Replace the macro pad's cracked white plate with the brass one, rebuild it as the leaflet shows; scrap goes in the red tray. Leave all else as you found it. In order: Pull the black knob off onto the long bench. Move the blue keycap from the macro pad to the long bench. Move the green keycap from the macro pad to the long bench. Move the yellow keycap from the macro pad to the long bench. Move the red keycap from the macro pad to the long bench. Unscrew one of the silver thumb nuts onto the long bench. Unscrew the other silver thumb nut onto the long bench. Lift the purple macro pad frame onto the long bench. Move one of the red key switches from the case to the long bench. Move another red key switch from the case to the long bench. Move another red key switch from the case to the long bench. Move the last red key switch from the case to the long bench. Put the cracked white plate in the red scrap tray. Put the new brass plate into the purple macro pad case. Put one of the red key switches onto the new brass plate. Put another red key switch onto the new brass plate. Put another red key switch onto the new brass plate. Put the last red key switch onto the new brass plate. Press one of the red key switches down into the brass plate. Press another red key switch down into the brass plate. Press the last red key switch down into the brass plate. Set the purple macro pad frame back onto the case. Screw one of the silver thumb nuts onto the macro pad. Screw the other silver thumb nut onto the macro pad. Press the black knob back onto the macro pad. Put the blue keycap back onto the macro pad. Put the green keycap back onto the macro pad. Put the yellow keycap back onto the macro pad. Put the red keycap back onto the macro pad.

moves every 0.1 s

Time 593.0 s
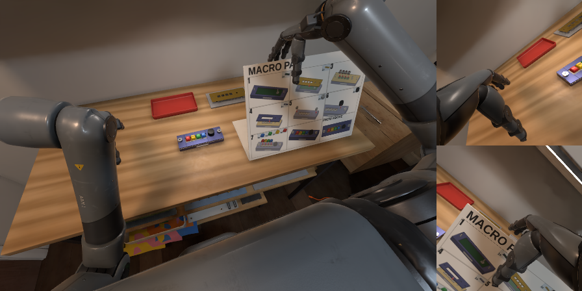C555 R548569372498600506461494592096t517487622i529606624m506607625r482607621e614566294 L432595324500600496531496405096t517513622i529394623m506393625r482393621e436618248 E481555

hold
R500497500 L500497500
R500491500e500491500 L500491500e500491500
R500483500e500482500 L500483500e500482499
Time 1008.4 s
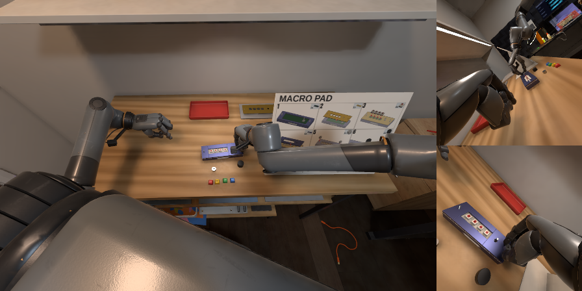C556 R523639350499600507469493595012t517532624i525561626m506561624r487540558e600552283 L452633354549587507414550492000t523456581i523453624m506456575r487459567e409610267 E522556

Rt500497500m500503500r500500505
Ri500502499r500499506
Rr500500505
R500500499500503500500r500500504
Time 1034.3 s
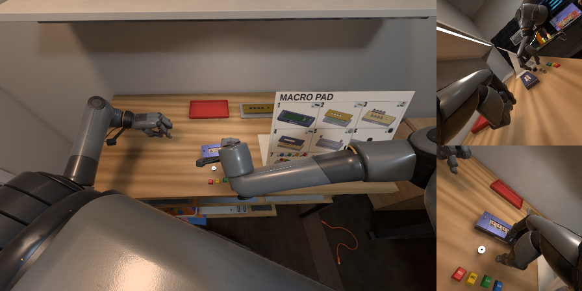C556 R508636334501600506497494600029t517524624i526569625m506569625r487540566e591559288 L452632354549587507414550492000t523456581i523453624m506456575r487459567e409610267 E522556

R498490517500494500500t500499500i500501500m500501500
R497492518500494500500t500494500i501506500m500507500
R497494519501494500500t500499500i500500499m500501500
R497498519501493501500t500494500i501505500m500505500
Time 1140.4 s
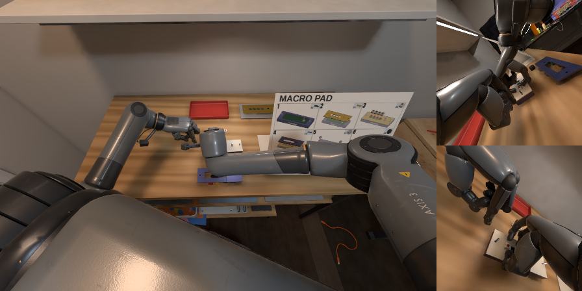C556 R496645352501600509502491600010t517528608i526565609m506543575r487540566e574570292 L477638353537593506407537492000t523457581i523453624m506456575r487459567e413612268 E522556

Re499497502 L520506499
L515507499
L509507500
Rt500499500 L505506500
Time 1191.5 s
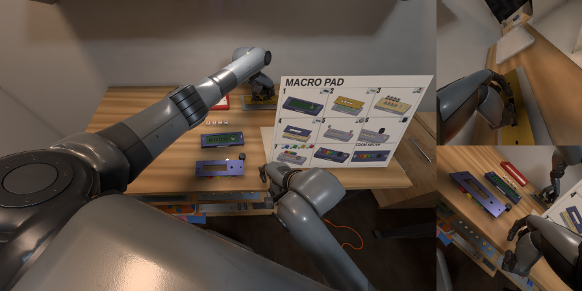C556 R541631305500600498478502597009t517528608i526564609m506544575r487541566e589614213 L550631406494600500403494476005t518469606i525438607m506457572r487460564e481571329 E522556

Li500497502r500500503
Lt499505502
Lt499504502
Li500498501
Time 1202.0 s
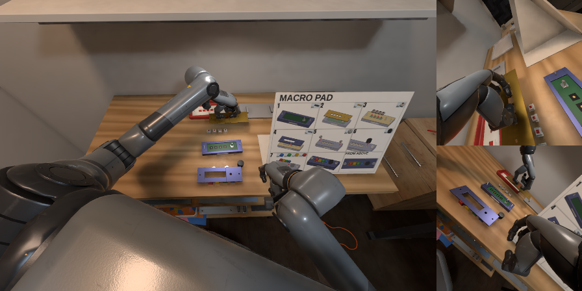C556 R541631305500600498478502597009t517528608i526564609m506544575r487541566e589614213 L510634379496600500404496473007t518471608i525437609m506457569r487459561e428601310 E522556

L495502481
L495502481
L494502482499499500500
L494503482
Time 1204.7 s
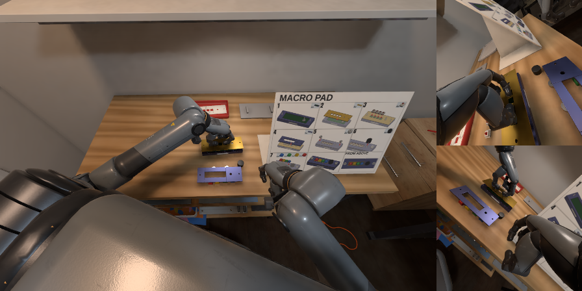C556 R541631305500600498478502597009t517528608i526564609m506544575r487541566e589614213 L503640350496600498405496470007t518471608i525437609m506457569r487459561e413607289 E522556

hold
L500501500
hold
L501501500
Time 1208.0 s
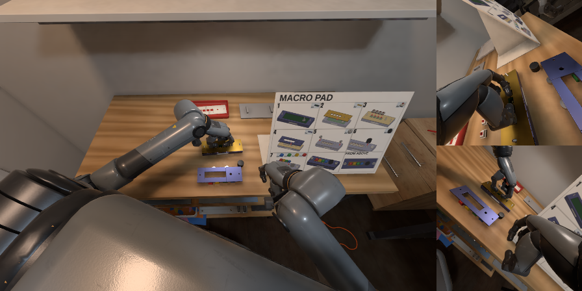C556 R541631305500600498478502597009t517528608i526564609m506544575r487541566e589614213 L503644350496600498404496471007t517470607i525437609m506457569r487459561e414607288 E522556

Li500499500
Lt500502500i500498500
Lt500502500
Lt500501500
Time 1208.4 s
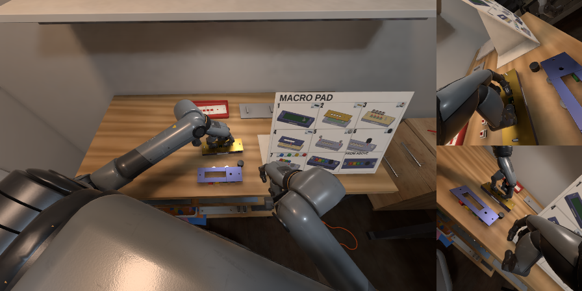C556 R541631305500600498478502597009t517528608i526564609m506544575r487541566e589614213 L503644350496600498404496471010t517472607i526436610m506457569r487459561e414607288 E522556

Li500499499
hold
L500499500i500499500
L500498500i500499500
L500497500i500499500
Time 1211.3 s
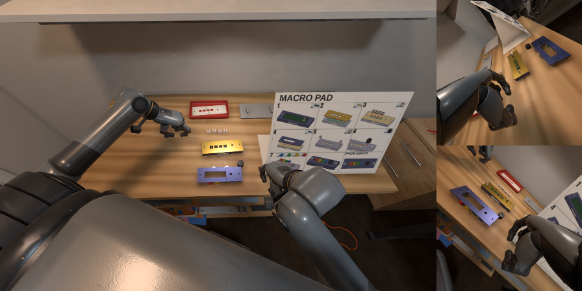C556 R541631305500600498478502597009t517528608i526564609m506544575r487541566e589614213 L459634355496600501403497477010t517472607i526435609m506457574r487460566e394595275 E522556

L472506504
L476505503
L482504502
L488502502
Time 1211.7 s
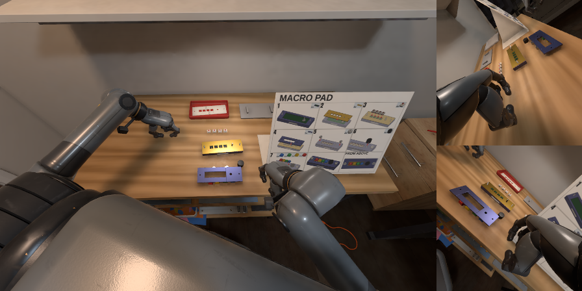C556 R541631305500600498478502597009t517528608i526564609m506544575r487541566e589614213 L449636356496600501403497477010t517472607i526435609m506457574r487460566e393593272 E522556

L493501501
hold
hold
hold
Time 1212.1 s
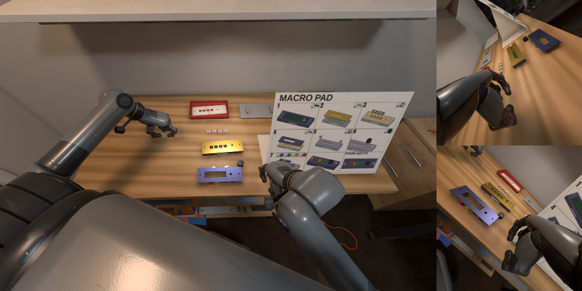C556 R541631305500600498478502597009t517528608i526564609m506544575r487541566e589614213 L446637356496600501403496477010t517472607i526435609m506457574r487460566e393593272 E522556

R494500503500501500500
R487500506501502500500
R481500509502502500500
R477500511502503500500
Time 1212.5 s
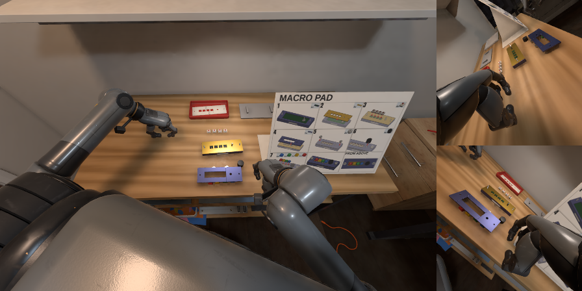C556 R535631308500600499480501598009t517528608i526564609m506544575r487541566e586615217 L447637356496600501403496477010t517472607i526435609m506457574r487460566e393593272 E522556

R474500513502503500500
R473500514502503500500
R474500515502503500500
R477501517502503500500
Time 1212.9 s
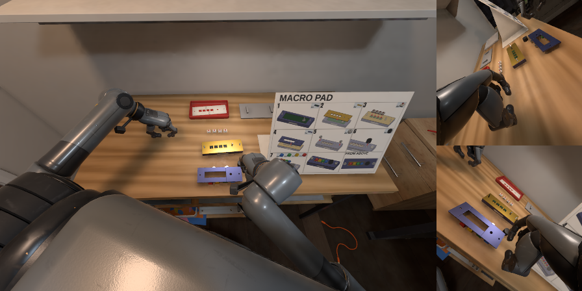C556 R524631314501600502485498599009t517528608i526564609m506544575r487541566e579619226 L447637356496600501403496477010t517472607i526435609m506457574r487460566e393593272 E522556

R483502521502503500500
R489503524502503500500
R494503527501503501500
R496503528501503501500
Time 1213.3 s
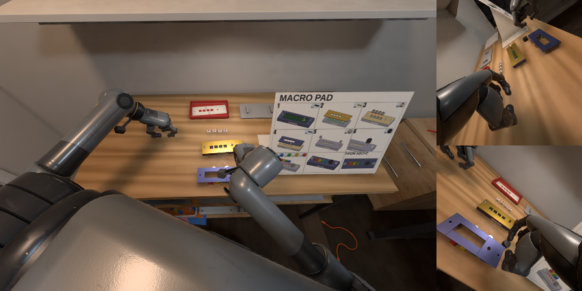C556 R520633325500600503489497599009t517528608i526564609m506544575r487541566e573619235 L447637356496600501403496477010t517472607i526435609m506457574r487460566e393593272 E522556

R495503528502503500500
R494503528502503500500e500493525
R494503529501503500500e506489529
R495503530501502500500e508487531
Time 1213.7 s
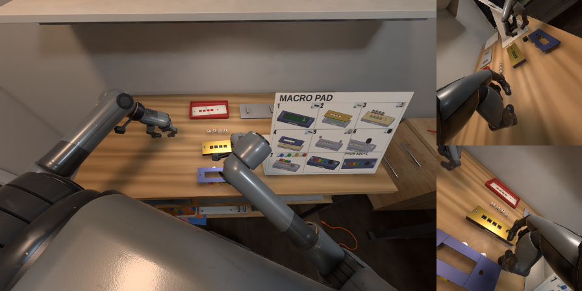C556 R517634338501600505494495600009t517528608i526564609m506544575r487541566e572617246 L447637356496600501403496477010t517472607i526435609m506457574r487460566e393593272 E522556

R494502529502502500500e509485532
R494502529502503500500e510482531
R494502528501503501500e505482529
R494502528501503501500e504481528
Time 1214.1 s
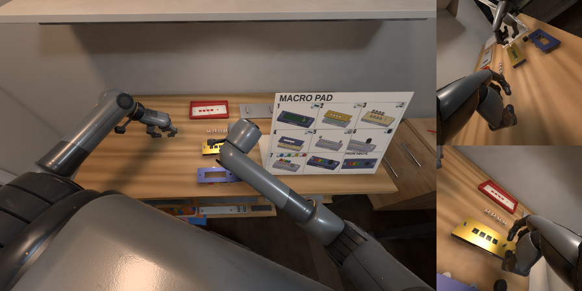C556 R514635350501600506498494600009t517528608i526564609m506544575r487541566e575609260 L447637356496600501403496477010t517472607i526435609m506457574r487460566e393593272 E522556

R494503527501503500500e505479529
R495503528502503500500e501481525
R496503528502502501500
R495504528501502501500
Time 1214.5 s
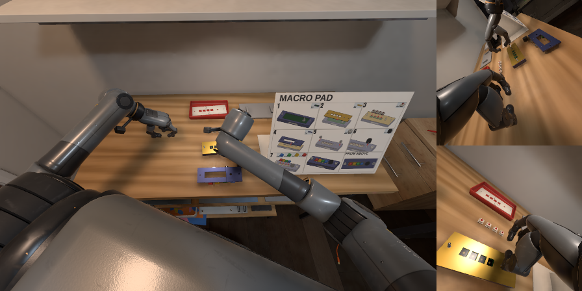C556 R513637361501600508501492600009t517528608i526564609m506544575r487541566e574602271 L447637356496600501403496477010t517472607i526435609m506457574r487460566e393593272 E522556

R495506527501502500500
R496508526
R498512524501501500500
R498515521
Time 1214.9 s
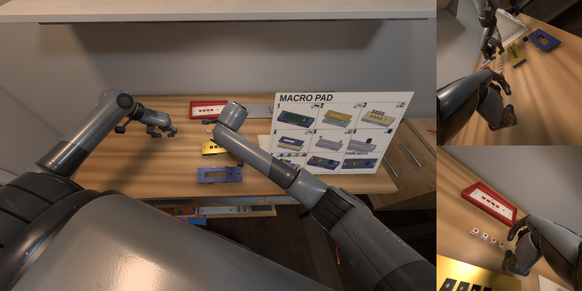C556 R511641373502600508504492600009t517528608i526564609m506544575r487541566e567598277 L447637356496600501403496477010t517472607i526435609m506457574r487460566e393593272 E522556

R498517513
R499517505
R500515501
R500510499
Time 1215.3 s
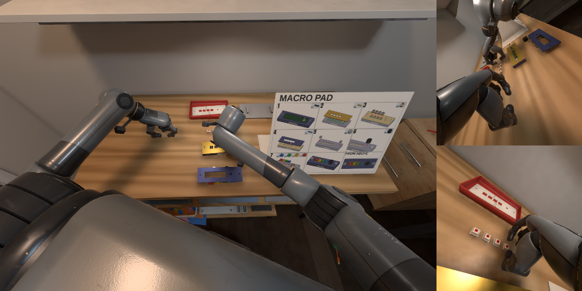C556 R511648376502600508504492600009t517528608i526564609m506544575r487541566e564598278 L447637356496600501403496477010t517472607i526435609m506457574r487460566e393593272 E522556

R500505499
hold
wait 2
R500500500t500505500i499495500
hold
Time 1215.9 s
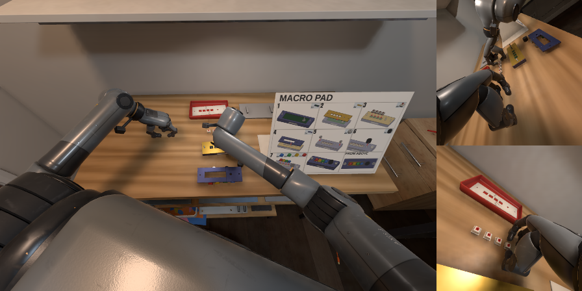C556 R511649376501600509504491600008t517529608i525564609m506544575r487541566e563598277 L447637356496600501403496477010t517472607i526435609m506457574r487460566e393593272 E522556

Ri499495500
Ri499495500
Rt500501500i499495500
Rt500497499i500499499
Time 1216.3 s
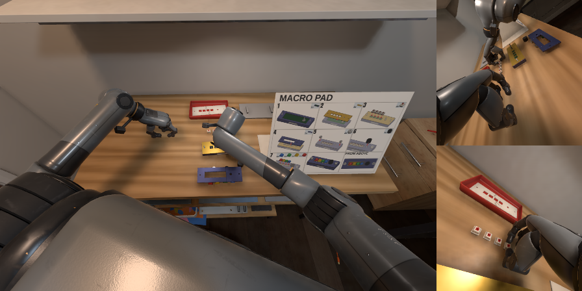C556 R510649376501600509504491600002t517532608i525558610m506544575r487541566e563598277 L447637356496600501403496477010t517472607i526435609m506457574r487460566e393593272 E522556

Rt501501498i500498498m500500499r500500499
Rm500500497r500500497
Rt501504499i500497499
Rm500500497r500500497
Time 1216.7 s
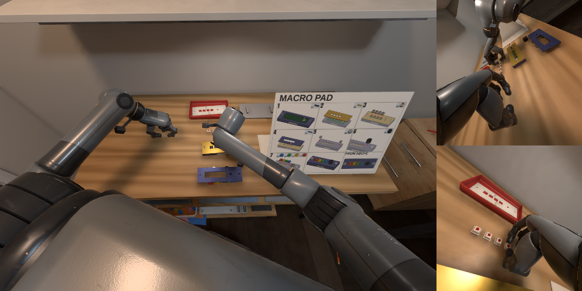C556 R510649376501600509504491600003t517531607i525557609m506544572r487541564e563598277 L447637356496600501403496477010t517472607i526435609m506457574r487460566e393593272 E522556

Rm500500497r500500497
Ri500496498m500500497
Rm500500497r500501498
hold
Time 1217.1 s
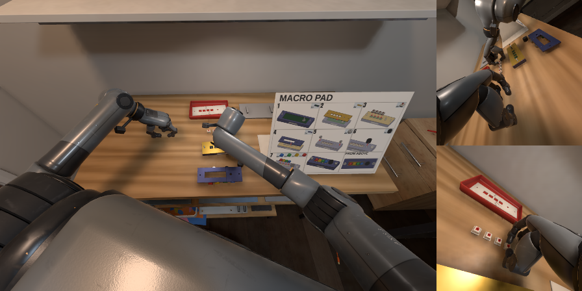C556 R510649376501600509504491600002t517532608i525557609m506544569r487541561e563598277 L447637356496600501403496477010t517472607i526435609m506457574r487460566e393593272 E522556

hold
R500496500
R500492500
R500487499
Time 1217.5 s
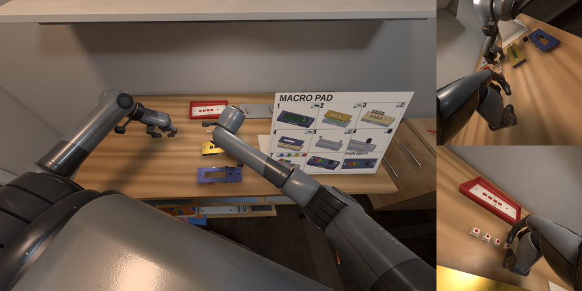C556 R510646376501600509504491600002t517532608i525557609m506544568r487542561e564598277 L447637356496600501403496477010t517472607i526435609m506457574r487460566e393593272 E522556

R500485498
R500486494e508498500
R500489489500499500500
R500493485
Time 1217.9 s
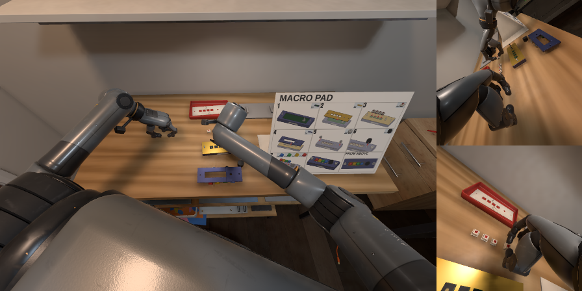C556 R510641373501600509503491600002t517532608i525557609m506544568r487542561e567598277 L447637356496600501403496477010t517472607i526435609m506457574r487460566e393593272 E522556

R499496483500499500500
R499498483
R498498483500499500500
R499499482
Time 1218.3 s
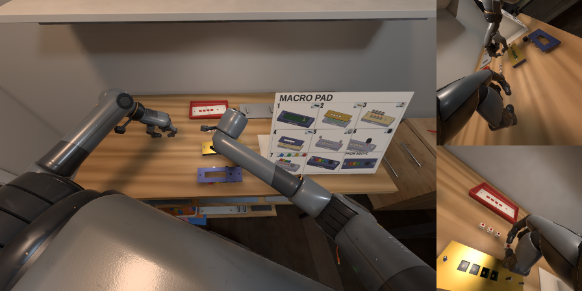C556 R510640366501600509502491600002t517532608i525557609m506544568r487542561e570601273 L447637356496600501403496477010t517472607i526435609m506457574r487460566e393593272 E522556

R499500482
R500501483
R500502483
R500502483
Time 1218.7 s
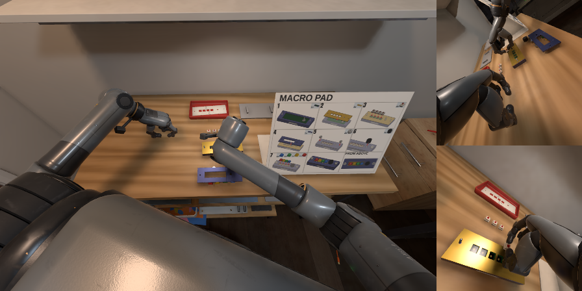C556 R510640357501600510502490600002t517532608i525557609m506544568r487542561e572604269 L447637356496600501403496477010t517472607i526435609m506457574r487460566e393593272 E522556

R500502484
R500504488
R500506492e504501497
R500507496
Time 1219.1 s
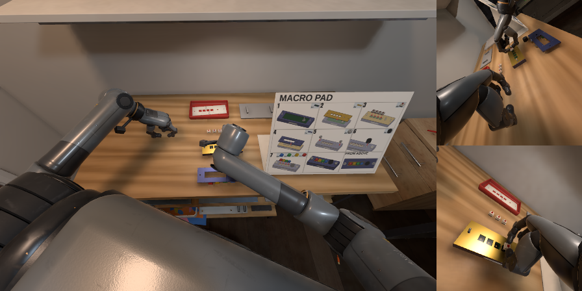C556 R510642353501600509502491600002t517532608i525557609m506544568r487542561e574606266 L447637356496600501403496477010t517472607i526435609m506457574r487460566e393593272 E522556

R500506499
hold
hold
hold
R501500500499500501500
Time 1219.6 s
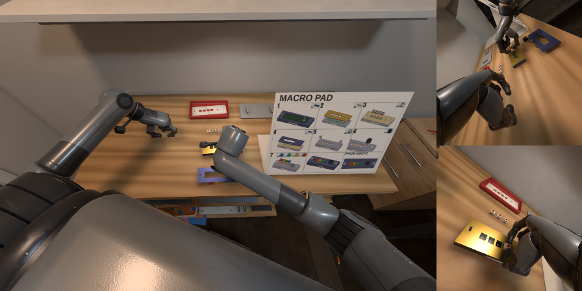C556 R510643353501600509502491600002t517532608i525557609m506544568r487542561e575606265 L447637356496600501403496477010t517472607i526435609m506457574r487460566e393593272 E522556

R501500501499500502500
R501500502499501502500
R501500501500501502500
hold
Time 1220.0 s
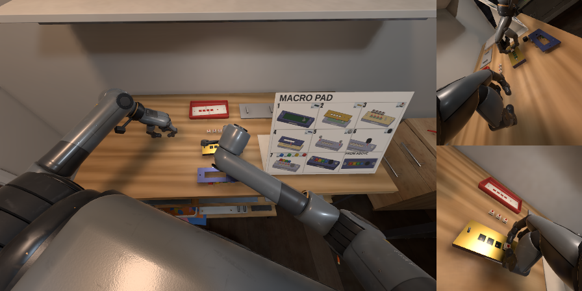C556 R510644353498600508503492600002t517532608i525557609m506544568r487542561e575606265 L447637356496600501403496477010t517472607i526435609m506457574r487460566e393593272 E522556

R500500500500500501500
hold
R500501500
hold
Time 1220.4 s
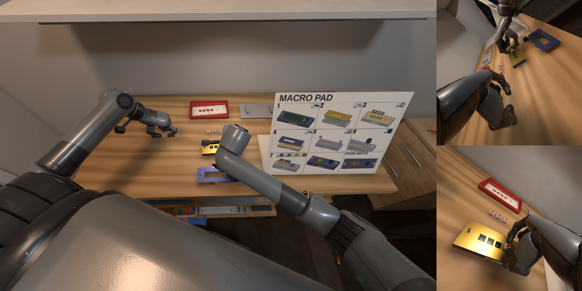C556 R510644353498600508503492600002t517532608i525557609m506544568r487542561e575606265 L447637356496600501403496477010t517472607i526435609m506457574r487460566e393593272 E522556

R500501500
R500501500
hold
R500501500
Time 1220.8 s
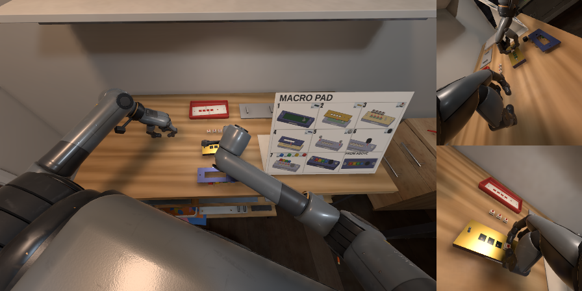C556 R510644353498600508503492600002t517532608i525557609m506544568r487542561e575606265 L447637356496600501403496477010t517472607i526435609m506457574r487460566e393593272 E522556

hold
R500501500
R500502500
hold
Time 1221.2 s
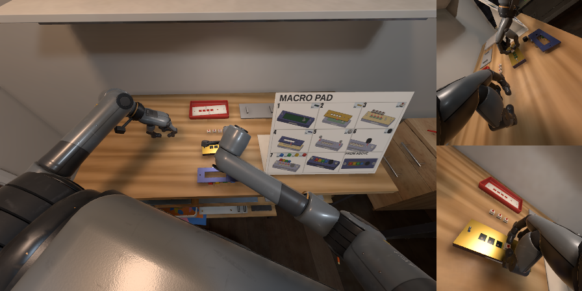C556 R510645353498600508503492600002t517531608i525557609m506544568r487542561e575606265 L447637356496600501403496477010t517472607i526435609m506457574r487460566e393593272 E522556

hold
Rt500502499i500497499m500500499r500500499
Rt500501500i500499500
Rt500499500i500501500m500500501r500500501
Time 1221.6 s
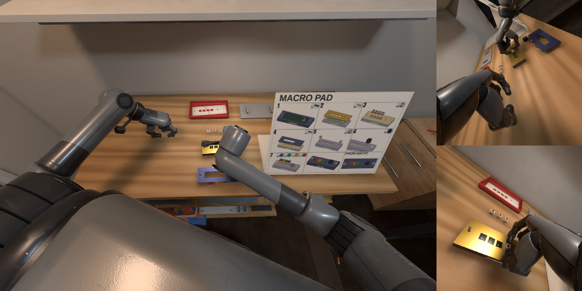C556 R510645353498600508503492600003t517531608i525557609m506544567r487542560e575606265 L447637356496600501403496477010t517472607i526435609m506457574r487460566e393593272 E522556

R500500500t500498500i500502500m500500501r500500501
Rt500497500i500503500
Rt500497500i500503500
Rt500496500i500504500
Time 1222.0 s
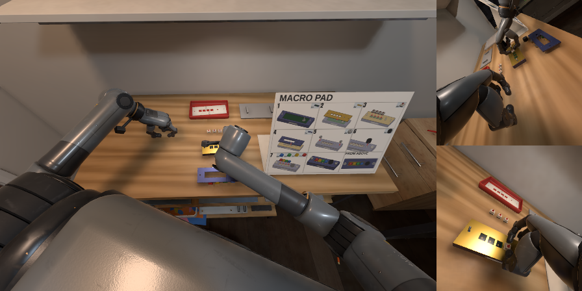C556 R510645353498600508503492600006t517529608i525560609m506544568r487542561e575606265 L447637356496600501403496477010t517472607i526435609m506457574r487460566e393593272 E522556

Ri500504500
Rt501500500i500504500m500500503r500499503
Ri500502500m500500505r500499504
Rt500502500m500500505r500499505
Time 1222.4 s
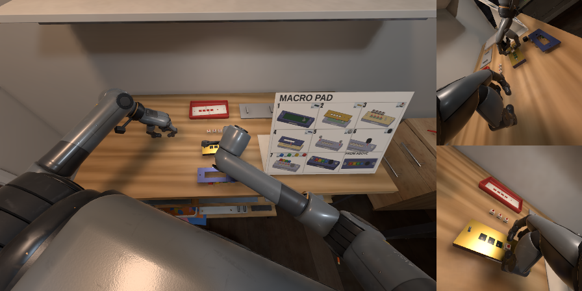C556 R510645353498600508503492600010t517528608i525564609m506544571r487541563e575606265 L447637356496600501403496477010t517472607i526435609m506457574r487460566e393593272 E522556

R500499500m500500504
R500498500
Rr500500501
hold
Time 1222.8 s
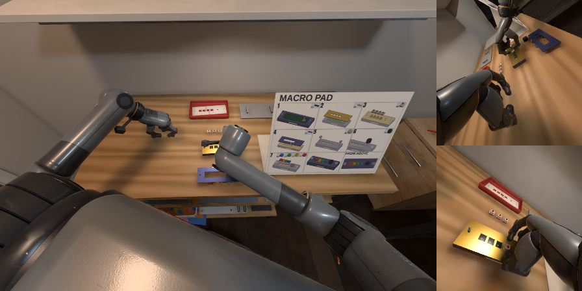C556 R510644353498600508503492600009t517529608i525564609m506544575r487540567e575606265 L447637356496600501403496477010t517472607i526435609m506457574r487460566e393593272 E522556

hold
R500495500
R500490500
R500487504
R499487509500500499500
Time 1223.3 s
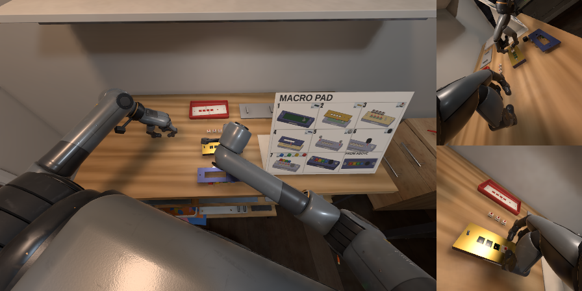C556 R510642354497600508503492600009t517529608i525564609m506544575r487540567e574605266 L447637356496600501403496477010t517472607i526435609m506457574r487460566e393593272 E522556

R497492514
R496497518500501498500
R496500520
R495501520501500499500
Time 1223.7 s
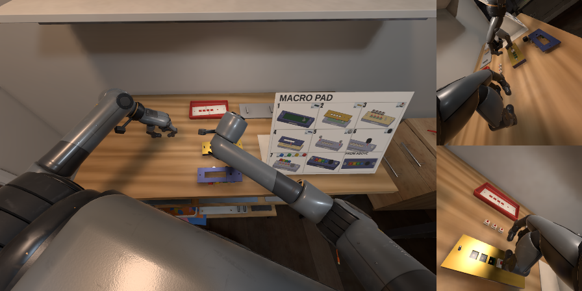C556 R508639361500600508504492600009t517529608i525564609m506544575r487540567e570602271 L447637356496600501403496477010t517472607i526435609m506457574r487460566e393593272 E522556

R495502520501500499500
R495502520
R494503519
R494505519
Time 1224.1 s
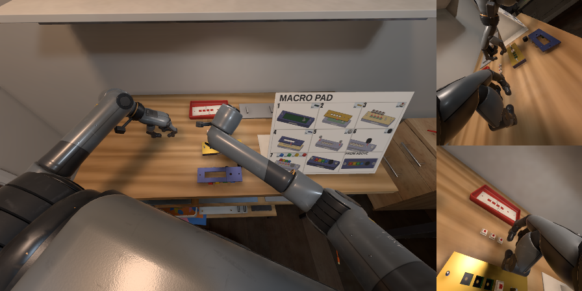C556 R506640370501600508504492600009t517529608i525564609m506544575r487540567e565599276 L447637356496600501403496477010t517472607i526435609m506457574r487460566e393593272 E522556

R495509516501500500500
R496513512
R498514507
R499512503
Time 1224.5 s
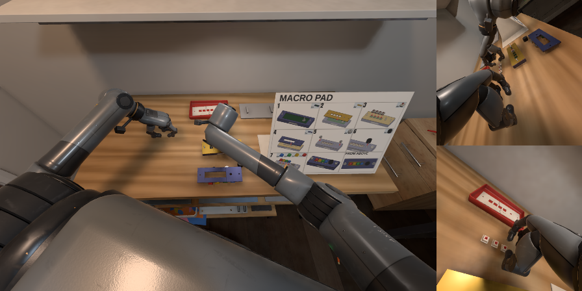C556 R504645375501600509504491600009t517529608i525564609m506544575r487540567e560597279 L447637356496600501403496477010t517472607i526435609m506457574r487460566e393593272 E522556

R500510500
R499507499e500499501
R499504500
hold
